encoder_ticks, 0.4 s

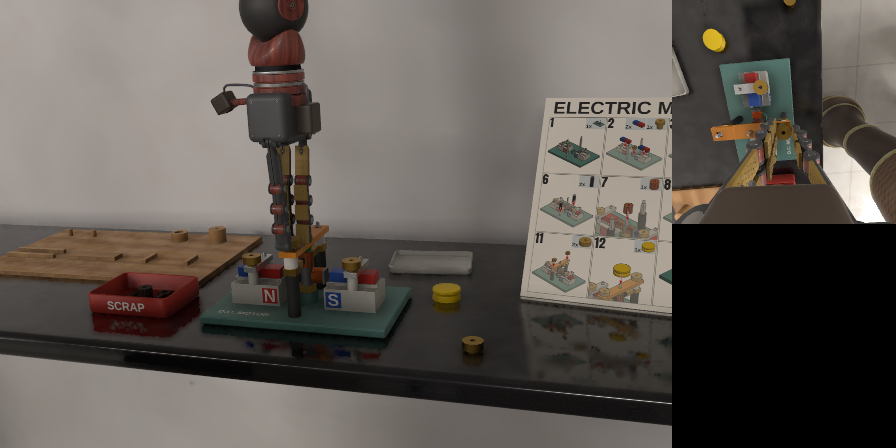R joints 53 23 35 84 0 37 56, 386 -468 131, 0 0 -100, -95 32 0, 23. Torso joints 397. Camera -516 -565 376, 97 4 -26, 3 -100 -5
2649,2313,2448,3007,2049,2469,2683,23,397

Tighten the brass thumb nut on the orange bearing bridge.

2649,2314,2448,3007,2051,2466,3278,18,397
